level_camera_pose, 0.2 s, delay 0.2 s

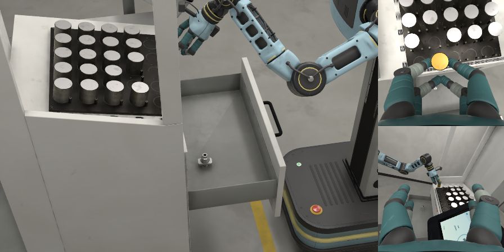R -3 868 1840, -10 7 -99, -94 -33 7, 112, tips 19 -66 131, 19 66 131, -19 66 131, -19 -66 131. L -61 1043 1398, -65 76 -1, 1 2 100, 23, tips 19 18 131, 19 -21 131, -19 -5 126, -19 5 126. Camera 1484, -2 70 72, 100 3 0
R499717710490507401406467507112t500500500i500500500m500500500r500500500 L485761600435576499501502600023t500500500i500500500m500500500r500500500

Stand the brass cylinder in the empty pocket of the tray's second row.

L463770593430571495496502600008t499470483i501545470m500527480r500472479
